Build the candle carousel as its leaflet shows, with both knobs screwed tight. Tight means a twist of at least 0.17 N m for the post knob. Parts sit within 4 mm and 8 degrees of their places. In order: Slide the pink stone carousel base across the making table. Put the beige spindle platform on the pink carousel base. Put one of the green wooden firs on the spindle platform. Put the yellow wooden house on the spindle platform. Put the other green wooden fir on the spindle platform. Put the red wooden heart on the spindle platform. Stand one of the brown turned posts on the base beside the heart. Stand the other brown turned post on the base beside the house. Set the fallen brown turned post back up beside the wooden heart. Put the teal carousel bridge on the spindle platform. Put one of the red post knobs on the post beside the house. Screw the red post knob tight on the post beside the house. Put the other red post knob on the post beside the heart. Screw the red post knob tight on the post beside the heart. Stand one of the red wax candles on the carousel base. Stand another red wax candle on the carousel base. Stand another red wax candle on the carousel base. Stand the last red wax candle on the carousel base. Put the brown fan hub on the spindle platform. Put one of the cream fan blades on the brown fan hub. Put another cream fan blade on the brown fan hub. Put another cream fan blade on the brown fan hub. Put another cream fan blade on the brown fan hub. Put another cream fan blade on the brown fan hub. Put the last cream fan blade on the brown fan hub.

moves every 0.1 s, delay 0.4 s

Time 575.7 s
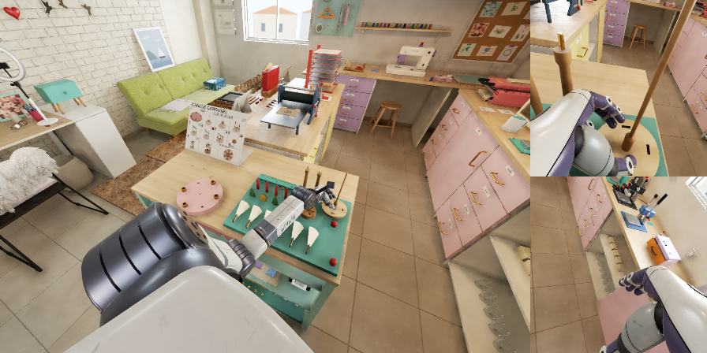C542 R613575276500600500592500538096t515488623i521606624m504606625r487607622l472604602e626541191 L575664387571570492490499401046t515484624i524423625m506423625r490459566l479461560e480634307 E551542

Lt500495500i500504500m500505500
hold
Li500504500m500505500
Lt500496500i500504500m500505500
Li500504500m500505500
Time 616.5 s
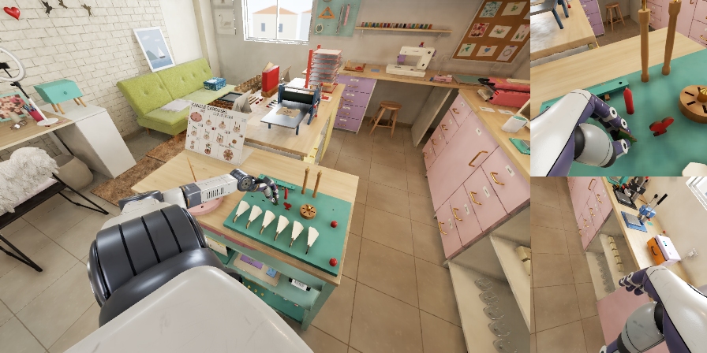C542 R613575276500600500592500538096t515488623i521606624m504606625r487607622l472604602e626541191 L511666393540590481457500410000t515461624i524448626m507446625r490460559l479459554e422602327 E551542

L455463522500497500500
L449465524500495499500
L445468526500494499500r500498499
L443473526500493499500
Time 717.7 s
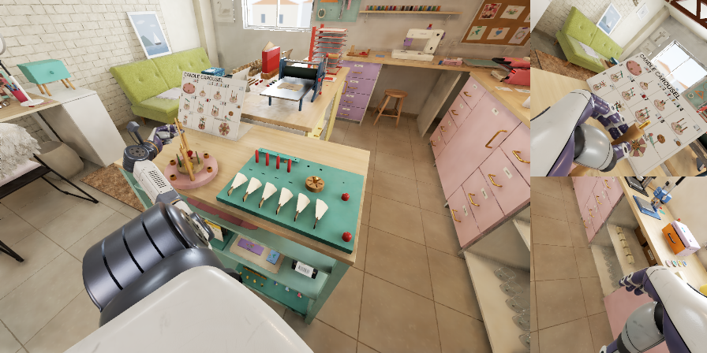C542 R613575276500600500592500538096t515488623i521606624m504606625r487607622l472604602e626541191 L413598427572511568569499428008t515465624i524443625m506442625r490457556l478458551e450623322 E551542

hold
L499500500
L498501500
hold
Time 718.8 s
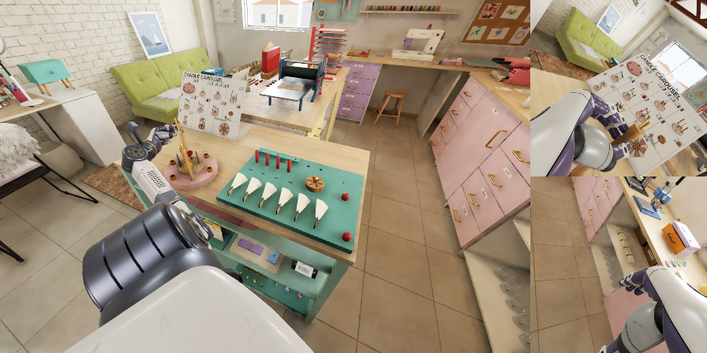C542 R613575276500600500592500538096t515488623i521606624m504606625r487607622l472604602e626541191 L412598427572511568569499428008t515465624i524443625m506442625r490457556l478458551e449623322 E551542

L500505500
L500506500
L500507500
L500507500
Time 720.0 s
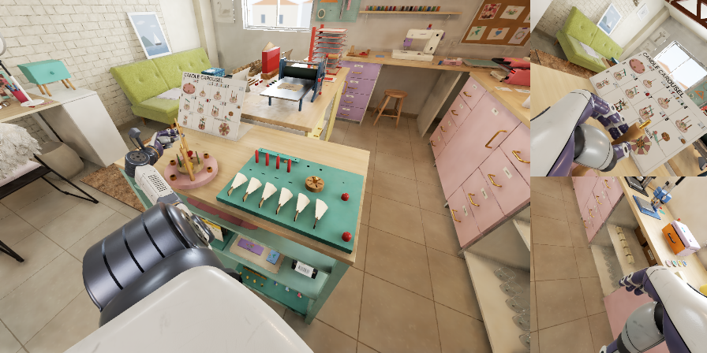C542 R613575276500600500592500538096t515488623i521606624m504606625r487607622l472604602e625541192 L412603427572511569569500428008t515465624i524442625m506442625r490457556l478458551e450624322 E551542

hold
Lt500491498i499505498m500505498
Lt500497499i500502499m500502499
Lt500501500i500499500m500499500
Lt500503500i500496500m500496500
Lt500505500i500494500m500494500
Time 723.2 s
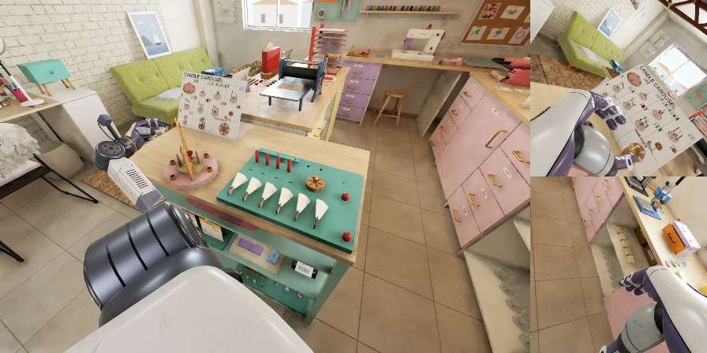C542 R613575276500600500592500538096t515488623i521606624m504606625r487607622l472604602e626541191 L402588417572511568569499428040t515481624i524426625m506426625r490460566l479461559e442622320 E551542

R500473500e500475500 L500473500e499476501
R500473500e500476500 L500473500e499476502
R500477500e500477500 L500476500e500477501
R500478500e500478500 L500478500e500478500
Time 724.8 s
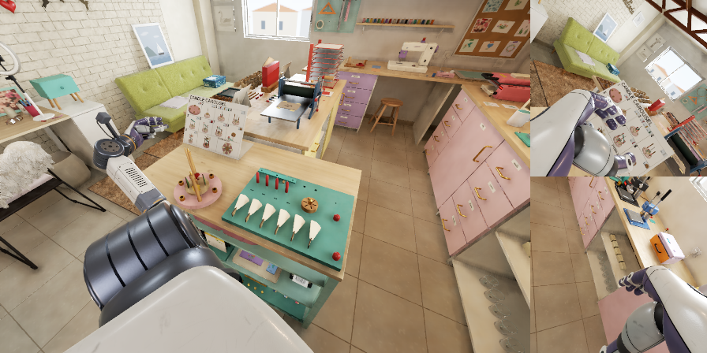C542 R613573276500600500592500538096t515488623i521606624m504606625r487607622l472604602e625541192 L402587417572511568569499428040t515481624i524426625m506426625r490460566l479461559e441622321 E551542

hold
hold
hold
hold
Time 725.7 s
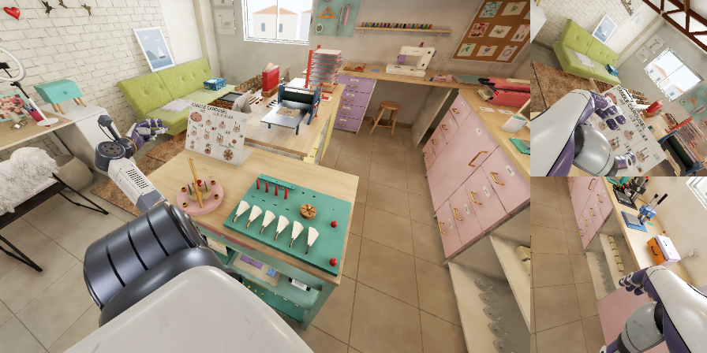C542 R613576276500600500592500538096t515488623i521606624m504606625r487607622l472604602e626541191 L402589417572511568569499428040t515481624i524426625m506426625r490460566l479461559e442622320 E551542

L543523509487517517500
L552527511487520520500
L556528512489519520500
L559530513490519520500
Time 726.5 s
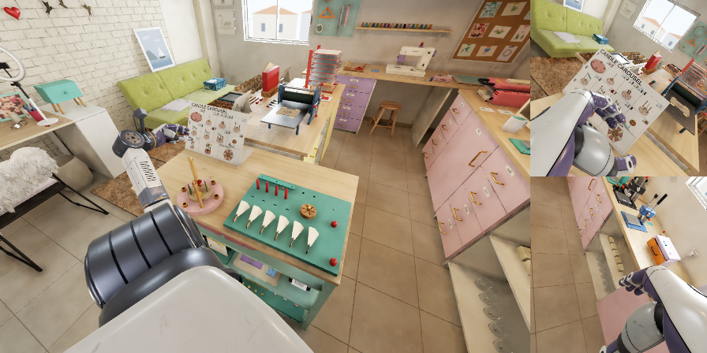C542 R613575276500600500592500538096t515488623i521606624m504606625r487607622l472604602e626541192 L426602421580545540545500411046t515483624i524423625m506423625r490460566l479461559e437620319 E551542

L561533508497515518500
L560533506498515518500
L560535504499516519500
L559537504501516519500
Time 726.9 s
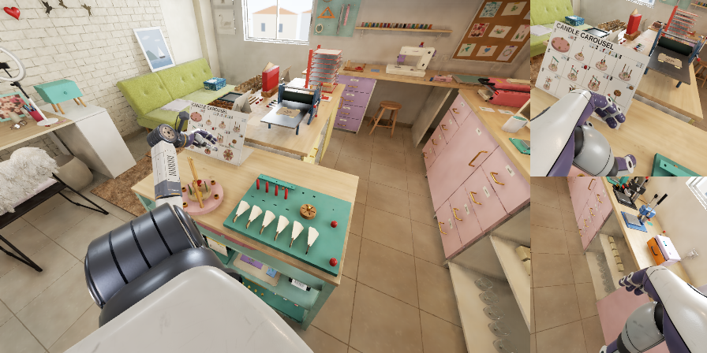C542 R613575276500600500592500538096t515488623i521606624m504606625r487607622l472604602e626541192 L449616425571568517523500403046t515483624i524423625m506423625r490460566l479461559e438619321 E551542

L559538505502516519500
L557539505503517520500
L557540505504518522500
L554541503506519522500
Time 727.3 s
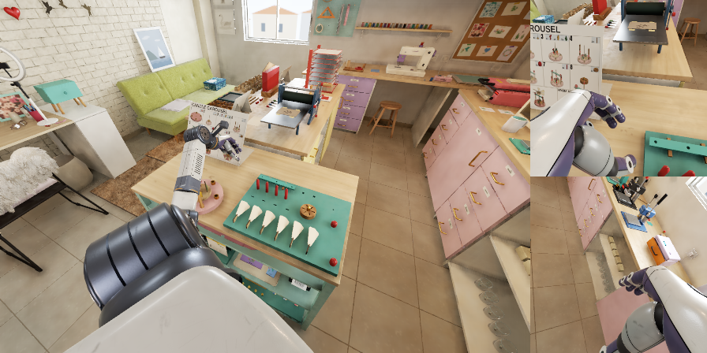C542 R613575276500600500592500538096t515488623i521606624m504606625r487607622l472604602e626541192 L472630427553585500502499400046t515483624i524423625m506423625r490460566l479461559e442618326 E551542

L549540501507519521500
L537533499507515516500
L525524499505510511500
L512513499503505505500
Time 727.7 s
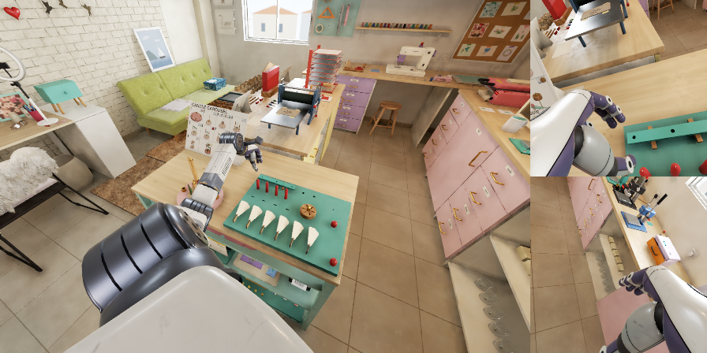C542 R613575276500600500592500538096t515488623i521606624m504606625r487607622l472604602e626541192 L494647429526596493478499402046t515483624i524423625m506423625r490460566l479461559e451616332 E551542

hold
hold
L500500500
hold
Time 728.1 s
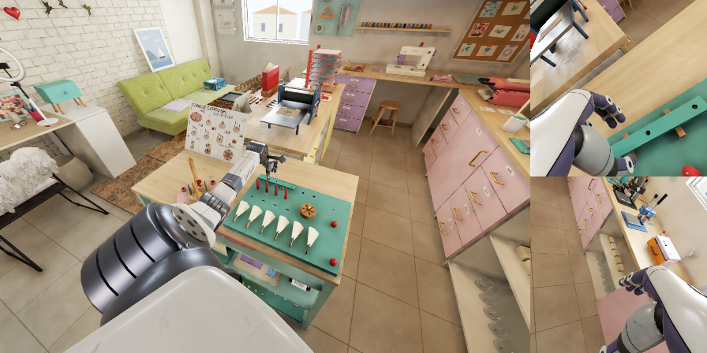C542 R613575276500600500592500538096t515488623i521606624m504606625r487607622l472604602e625541192 L509660429501600499458499409046t515483624i524423625m506423625r490460566l479461559e461615335 E551542

L501506501
L501515502
L502522502
L501523502
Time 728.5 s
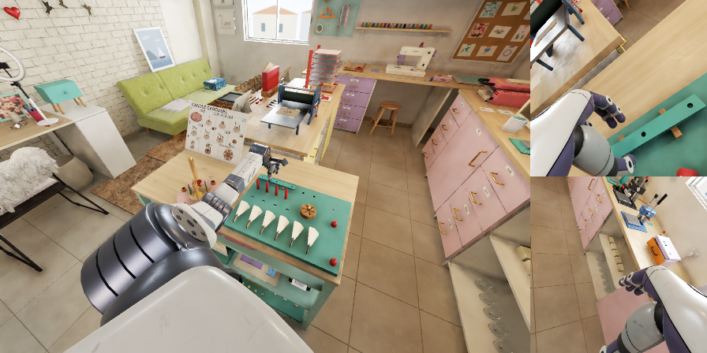C542 R613575276500600500592500538096t515488623i521606624m504606625r487607622l472604602e626541192 L510662429500600500456500410046t515483624i524423625m506423625r490460566l479461559e462615335 E551542

L500517501501500500500
L499509500
L500502500
hold
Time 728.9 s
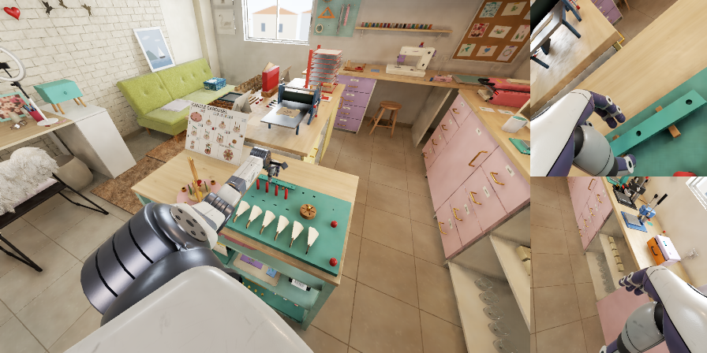C542 R613575276500600500592500538096t515488623i521606624m504606625r487607622l472604602e626541192 L511668430500600499456500410046t515483624i524423625m506423625r490460566l479461559e464615335 E551542

hold
R500500500 Lt500493500i500505500m500505500
Lt500487500i500511500m500511500
Lt500487500i500511500m500511500
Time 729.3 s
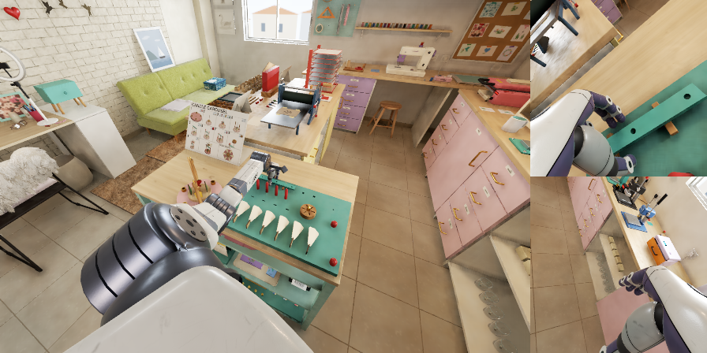C542 R613575276500600500592500538096t515488623i521606624m504606625r487607622l472604602e626541192 L511671430500600500456500410046t515483624i524423625m506423625r490460566l479461559e465616335 E551542

Lt500496500i500508500m500508500
Lt501496499i499502500m500502500
Lt501490497i499503499m500503499r500500498l500499498
Lt502484495i499505498m500505497r500500497l501500497
Lt501486496i499506498m500506497l501500497
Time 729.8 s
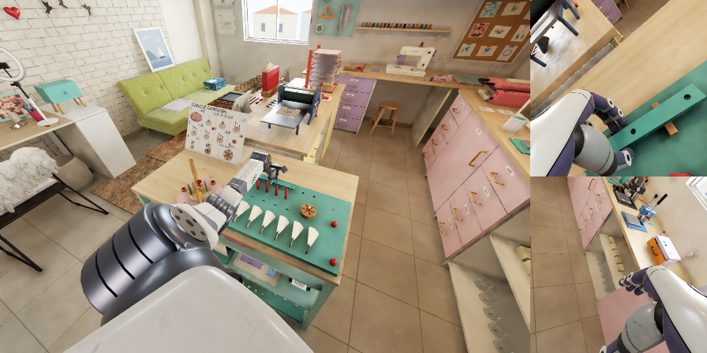C542 R613575276500600500592500538096t515488623i521606624m504606625r487607622l472604602e626541191 L511671430500600500456500410025t515473625i524432625m506432625r490460566l479461559e465616335 E551542

Li499507498m500507497r500500497l501500498
Lm499507498r500500497l500500498
L500499500l500500498
L500496500r500500497l500500498
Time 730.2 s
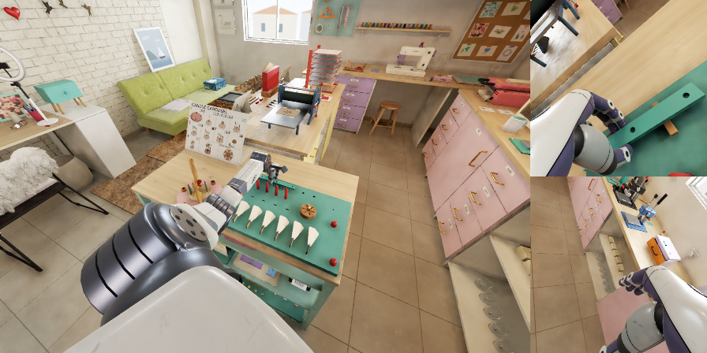C542 R613575276500600500592500538096t515488623i521606624m504606625r487607622l472604602e626541191 L511671430500600500456500410020t515469624i523434625m506434625r490460564l479461558e465616335 E551542

L499492500
L497484500m500506498r499499497l500499498
L493477500
L484472500500502500500
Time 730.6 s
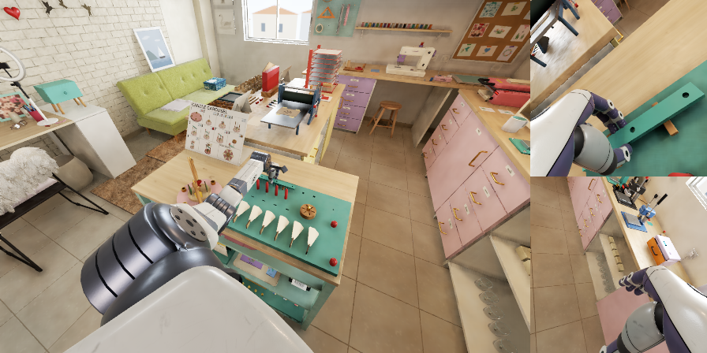C542 R613575276500600500592500538096t515488623i521606624m504606625r487607622l472604602e626541191 L511671430500600500456500410019t515469624i523435625m506435625r491460561l479461555e465616335 E551542

L474470499500506499500t500487497r500499499l500499499
L461465497500514499500e464491501
L453461494500523499500e457486501
L447459493501527499500r500498499l500499499e456480503
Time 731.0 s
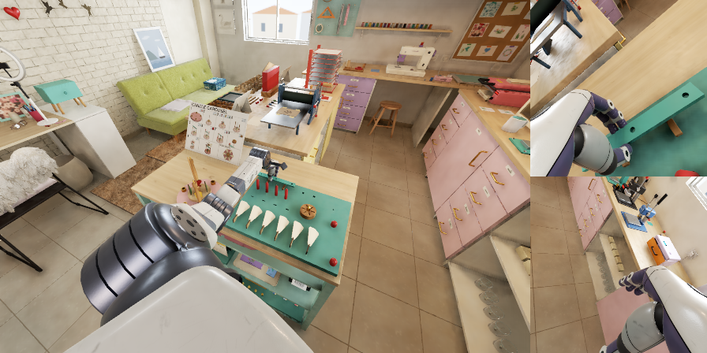C542 R613575276500600500592500538096t515488623i521606624m504606625r487607622l472604602e626541191 L509665430500600501456500410019t515469624i523435625m506435625r490460557l479460552e463616335 E551542

L444460493501527499500e459476504
L442462493500525499500e465475504
L441465492500524499500
L442466490500523499500
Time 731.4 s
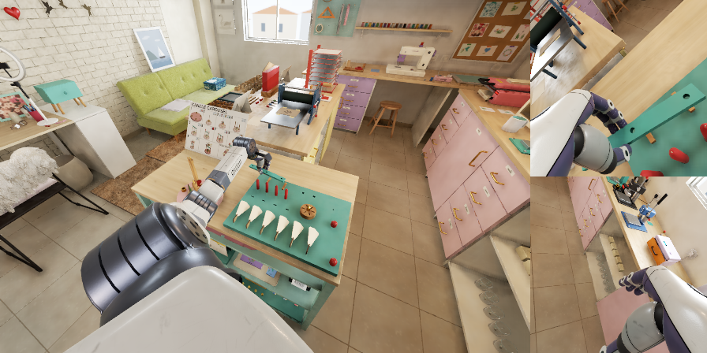C542 R613575276500600500592500538096t515488623i521606624m504606625r487607622l472604602e626541191 L496652429501600501441501419019t514469624i523435625m506435625r490459557l478459551e449612335 E551542

L442467488500521499500
L442468488500515499500
L441469488499508500500
L441469488499503500500
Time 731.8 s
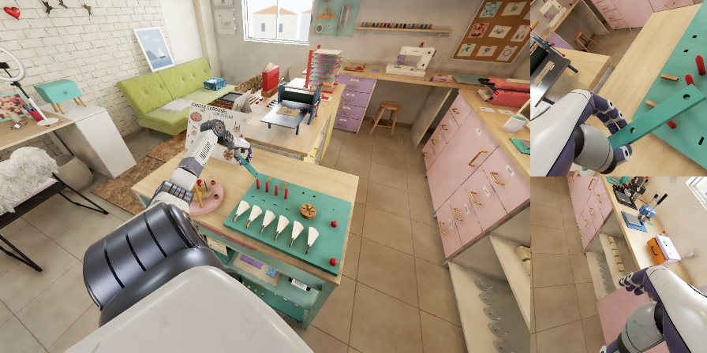C542 R613575276500600500592500538096t515488623i521606624m504606625r487607622l472604602e626541191 L473636426502600502417503445019t514469624i523435625m506435625r490457556l478458551e434603336 E551542

L442470487
L442471487
L446475487
L457481490
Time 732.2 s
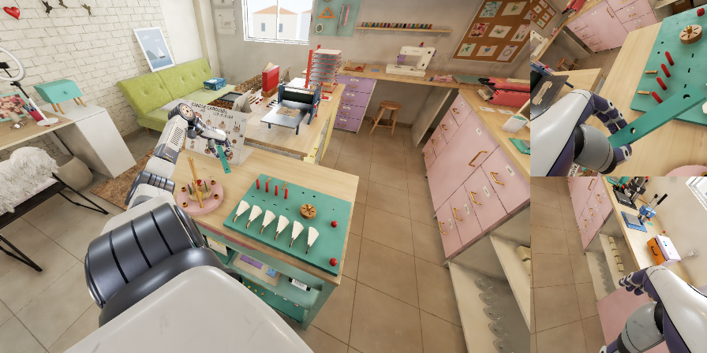C542 R613575276500600500592500538096t515488623i521606624m504606625r487607622l472604602e626541191 L450623421504600502407504464019t514469624i523435625m506435625r490457556l478458551e425593336 E551542

L470489493499500501500
L484496497
L494499499
hold
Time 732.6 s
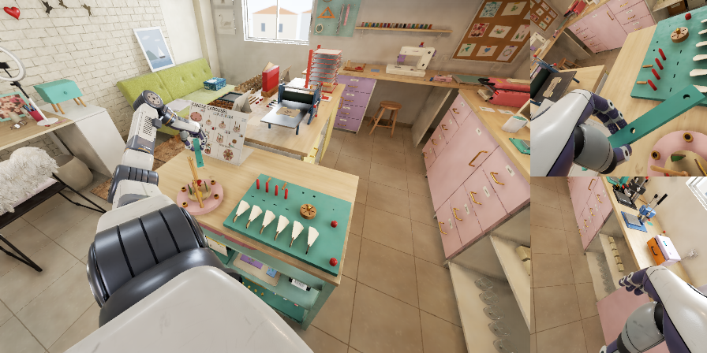C542 R613575276500600500592500538096t515488623i521606624m504606625r487607622l472604602e626541191 L427611416504600502407505465019t514469624i523435625m506435625r490457556l478458551e418586334 E551542

hold
hold
L499509499498500501500
L498517497497500502500
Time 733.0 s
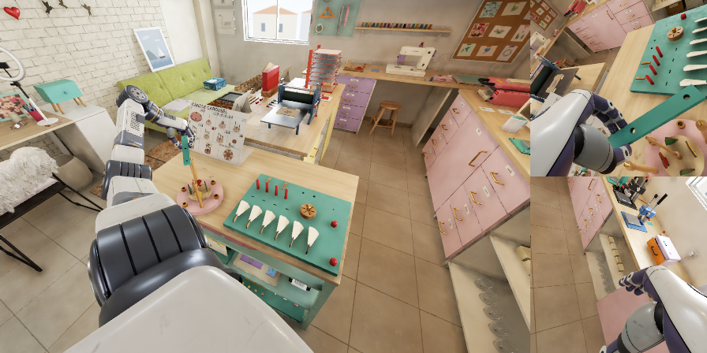C542 R613575276500600500592500538096t515488623i521606624m504606625r487607622l472604602e626541191 L419608414504600502407504465019t514469624i523435625m506435625r490457556l478458551e416583334 E551542

L498521498497500502500
L499517499
L500510500
hold
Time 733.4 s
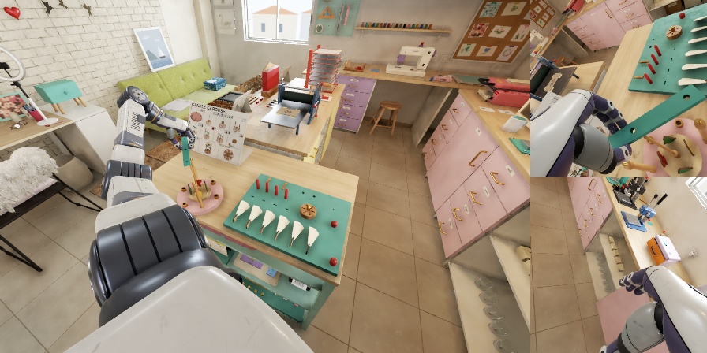C542 R613575276500600500592500538096t515488623i521606624m504606625r487607622l472604602e626541192 L419610414503600500406502465019t514469624i523435625m506435625r490457556l478458551e416583335 E551542

L500500500
hold
hold
L500500501501499500500
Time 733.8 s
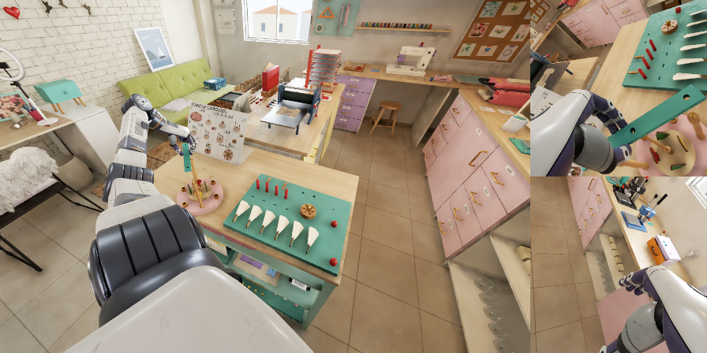C542 R613575276500600500592500538096t515488623i521606624m504606625r487607622l472604602e626541191 L418616413501600498406501465019t514469624i523435625m506435625r490457556l478458551e417585334 E551542

L501500501
L502501501
L501503500
L500505500
L500506500
L500505500
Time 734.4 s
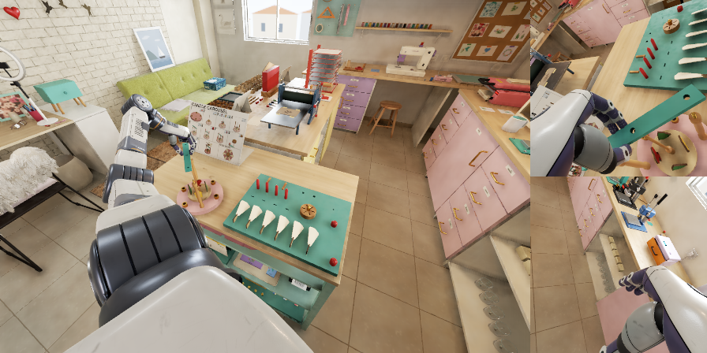C542 R613575276500600500592500538096t515488623i521606624m504606625r487607622l472604602e626541191 L419616413501600499407501464019t514469624i523435625m506435625r490457556l478458551e416586333 E551542

L500505500
L500504500
hold
hold
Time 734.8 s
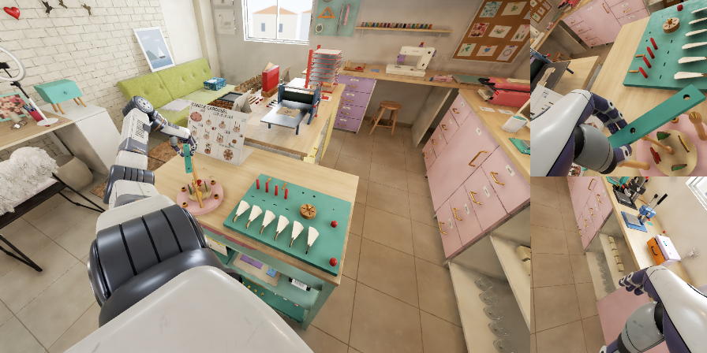C542 R613575276500600500592500538096t515488623i521606624m504606625r487607622l472604602e626541191 L419618413501600499407501464019t514469624i523435625m506435625r490457556l478458551e417586333 E551542

hold
L500507500t500487496i500506499
L500514500
L500518500
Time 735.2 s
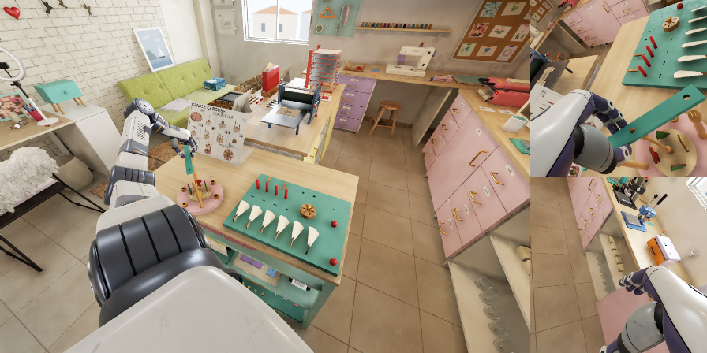C542 R613575276500600500592500538096t515488623i521606624m504606625r487607622l472604602e626541191 L419619413501600499407501464019t514469624i523435625m506435625r490457556l478458551e417587333 E551542

L500517500
L500517500500500501500
L500516500
L500510500
hold
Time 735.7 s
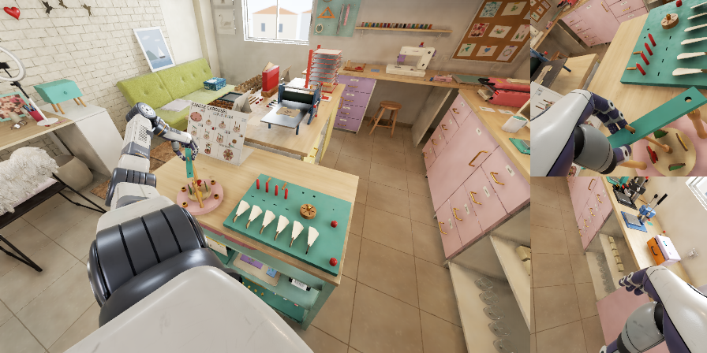C542 R613575276500600500592500538096t515488623i521606624m504606625r487607622l472604602e626541192 L419624413501600499407501464019t514469624i524435625m506434625r490457556l478458551e417588333 E551542

hold
L500500500
hold
L500501500500499499500
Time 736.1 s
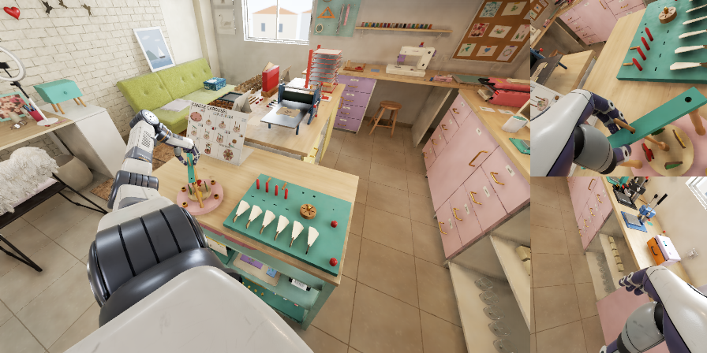C542 R613575276500600500592500538096t515488623i521606624m504606625r487607622l472604602e626541191 L419630413500600499407500464019t514469624i524435625m506434625r490457556l478458551e418590332 E551542

L501501500500498499500
L501502499500498499500
L500503499
L499504499500499500500
L500505500
L500505500
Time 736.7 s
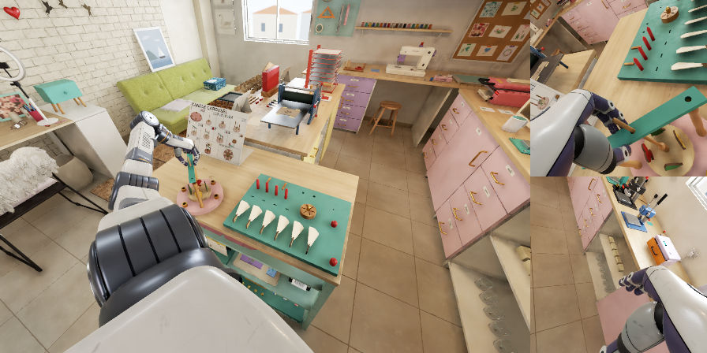C542 R613575276500600500592500538096t515488623i521606624m504606625r487607622l472604602e626541191 L419630413501600499407501462019t514469624i524435625m506434625r490457556l478458551e418591332 E551542

L500505500
L500505500t502487496m500507497
L500505501
L500505501
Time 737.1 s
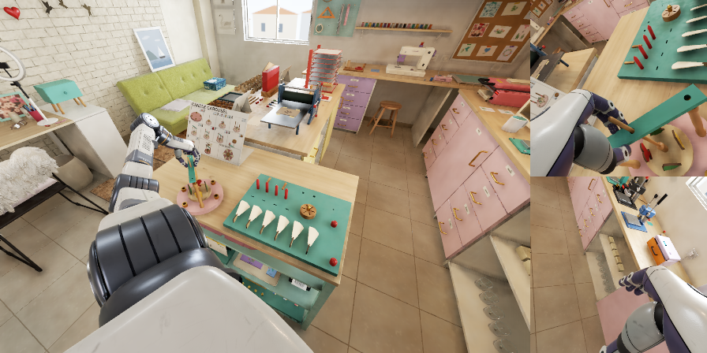C542 R613575276500600500592500538096t515488623i521606624m504606625r487607622l472604602e626541192 L419632413502600499408501461019t514469624i524435625m506434625r490457556l478458551e418592331 E551542

L500499500
hold
hold
hold
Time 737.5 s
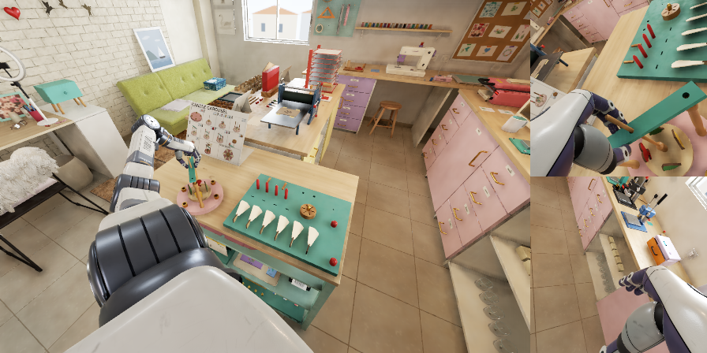C542 R613575276500600500592500538096t515488623i521606624m504606625r487607622l472604602e626541192 L419633414502600499408501461019t514469624i524435625m506434625r490457556l478458551e419592332 E551542

L500500500
hold
hold
hold
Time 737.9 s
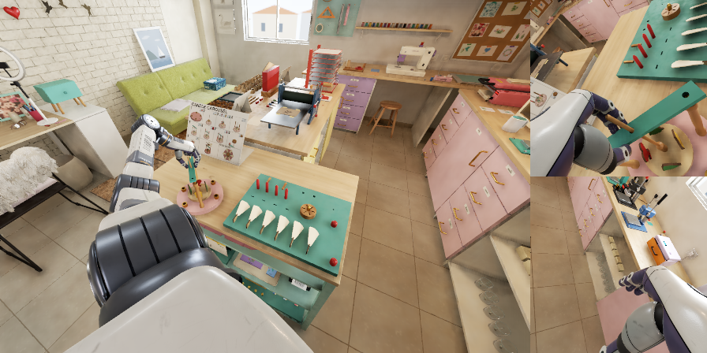C542 R613575276500600500592500538096t515488623i521606624m504606625r487607622l472604602e626541191 L419633413502600499408501461019t514469624i524435625m506434625r490457556l478458551e419592331 E551542

L500502500
L500504500
L500506500
L500507500
L500508500
L499501500
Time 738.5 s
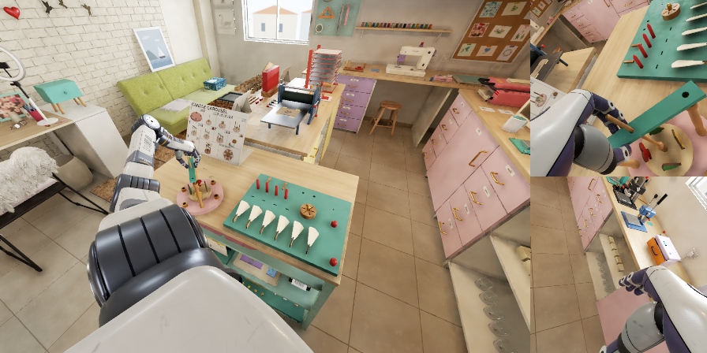C542 R613575276500600500592500538096t515488623i521606624m504606625r487607622l472604602e626541191 L419633413502600499408501461019t514469624i524435625m506434625r490457556l478458551e419592332 E551542

L499500500t503487496i499507498
hold
hold
hold
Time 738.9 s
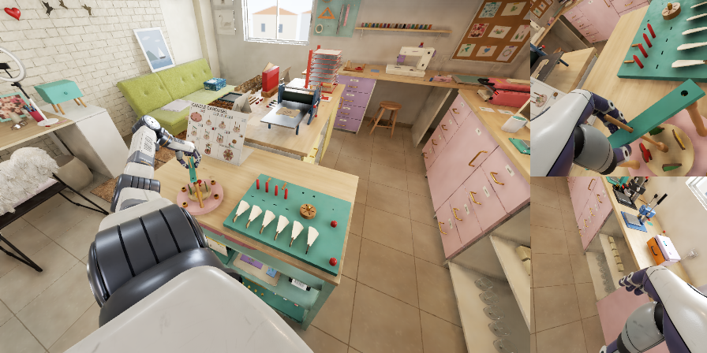C542 R613575276500600500592500538096t515488623i521606624m504606625r487607622l472604602e625541192 L419634414502600500408501461019t514469624i524435625m506435624r490457556l478458551e419593332 E551542

hold
L500495499
L500490500
L500490500
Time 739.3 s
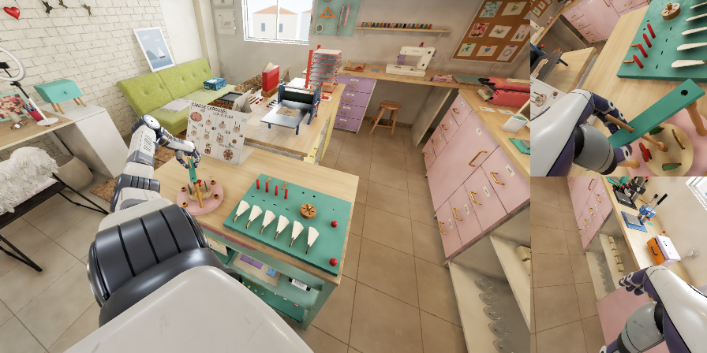C542 R613575276500600500592500538096t515488623i521606624m504606625r487607622l472604602e626541192 L419633413502600499408501461019t515469624i524435625m506435624r490457556l478458551e419592332 E551542

hold
hold
Lt501487496m499506498
hold
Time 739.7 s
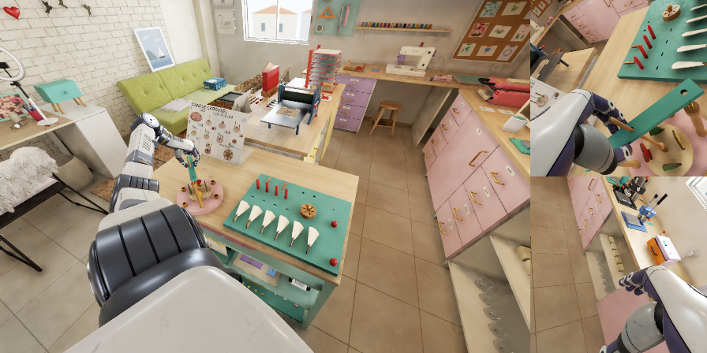C542 R613575276500600500592500538096t515488623i521606624m504606625r487607622l472604602e626541191 L419631413501600499408501461019t515469624i524435625m506435624r490457556l478458551e418592331 E551542

hold
hold
hold
hold
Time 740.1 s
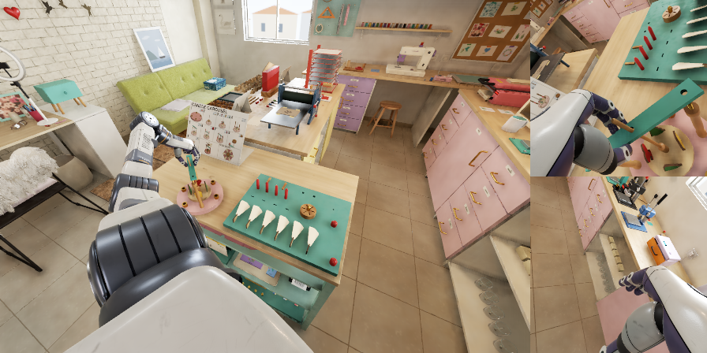C542 R613575276500600500592500538096t515488623i521606624m504606625r487607622l472604602e626541191 L419630413501600499408501461019t515469624i524435625m506435624r490457556l478458551e418592332 E551542

hold
hold
hold
L500499500505503502500
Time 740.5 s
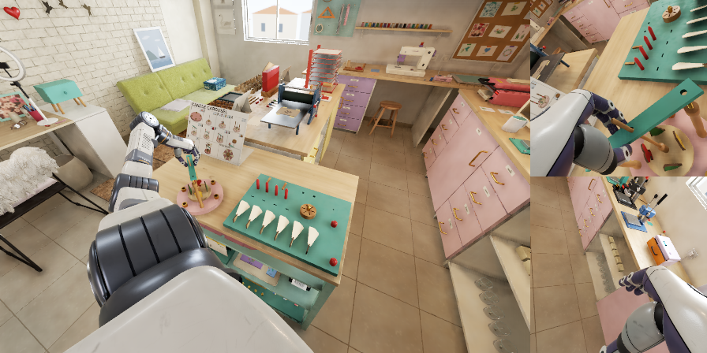C542 R613575276500600500592500538096t515488623i521606624m504606625r487607622l472604602e626541192 L419630413501600499408501461019t515469624i524435625m506435624r490457556l478458551e418592332 E551542

L500499500509505505500
L500501499508504504500t500487497
L500503500
L500505500
L500505500
L500506500
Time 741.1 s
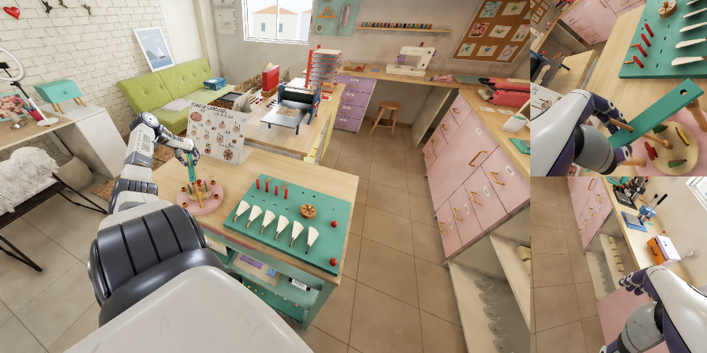C542 R613575276500600500592500538096t515488623i521606624m504606625r487607622l472604602e626541191 L419630413497600506406500465019t515469624i524435625m506435624r490457556l478458551e418594330 E551542

L500506500
L501505500
L501505500
L500506500
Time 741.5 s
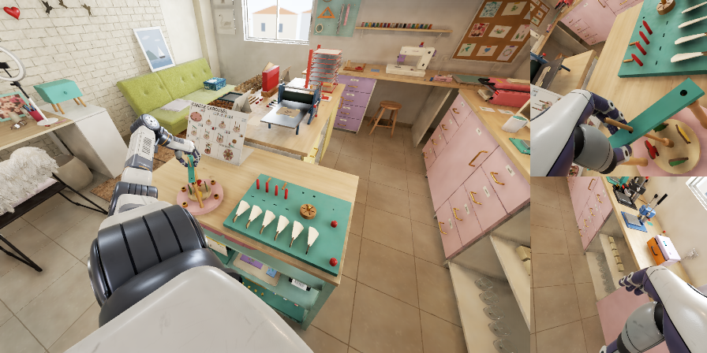C542 R613575276500600500592500538096t515488623i521606624m504606625r487607622l472604602e626541191 L419632413497600508406500466019t514469624i524435625m506435624r490457556l478458551e418596328 E551542

L500500500
hold
hold
hold
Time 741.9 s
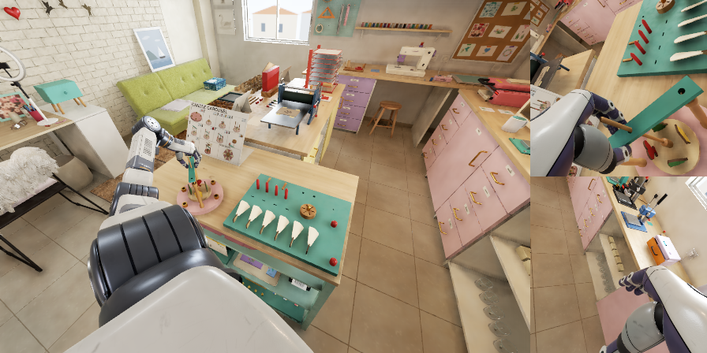C542 R613575276500600500592500538096t515488623i521606624m504606625r487607622l472604602e626541192 L419633414497600508406500466019t514469624i524435625m506435625r490457556l478458551e418596329 E551542

hold
hold
hold
L499502501
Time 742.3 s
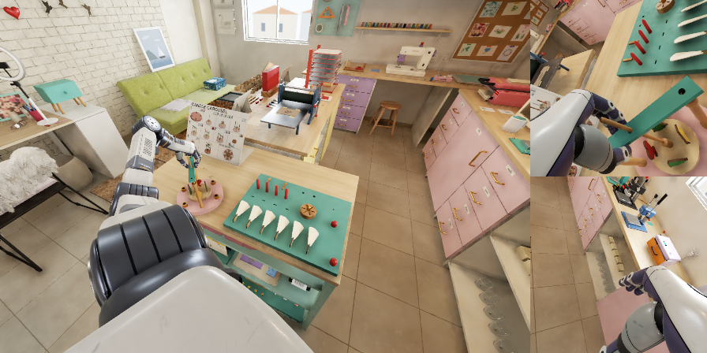C542 R613575276500600500592500538096t515488623i521606624m504606625r487607622l472604602e626541191 L419633414497600508406500466019t514469624i524435625m506435624r490457556l478458551e418596328 E551542

L499504500
L500505500t502487496m500505499
L500507500
L500508500
L500501501
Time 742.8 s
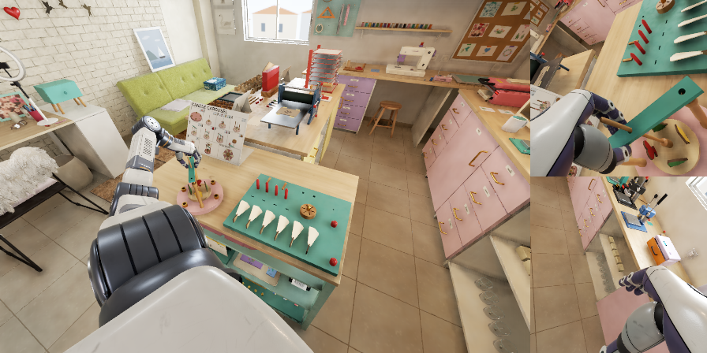C542 R613575276500600500592500538096t515488623i521606624m504606625r487607622l472604602e626541192 L419633414497600508406500466019t514469624i524435625m506435624r490457556l478458551e418596328 E551542

Lt502487496i499507498m500508498
L500495501t500495499i499506499
Lm500503499
Li500505499
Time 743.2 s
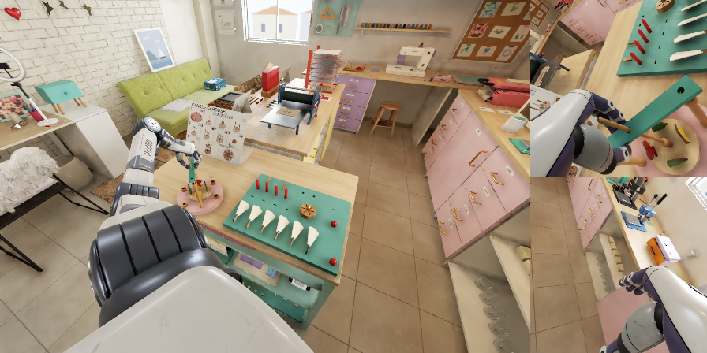C542 R613575276500600500592500538096t515488623i521606624m504606625r487607622l472604602e625541192 L419635414497600508406500466018t514469624i524436625m506434625r490457556l478458551e418597329 E551542

Lt500496499i500504499m500503500
Lt500498500i500502500m500501501
Lt499503501i500498501m501498501
Lt499504501i500497501m501496501r500501502l501501502
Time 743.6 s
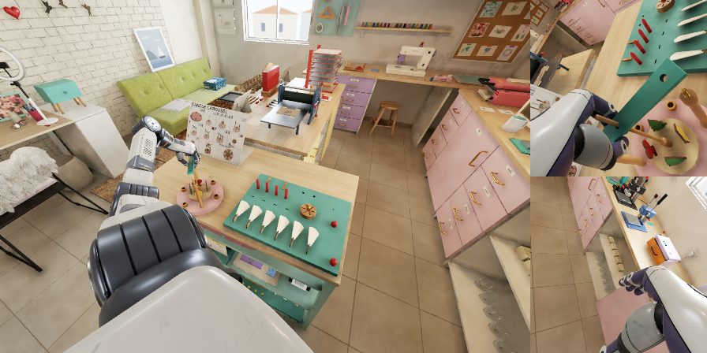C542 R613575276500600500592500538096t515488623i521606624m504606625r487607622l472604602e626541192 L419634414497600508406500466001t515459622i523443623m506442623r490457556l478458551e418596328 E551542

Lt500502501i500498501m500498501r500501503l501501503
Lt501502501i500498501m500498501r500501503l501501503
Lt501502500i500498500r500501502
Lr500501502l500501502
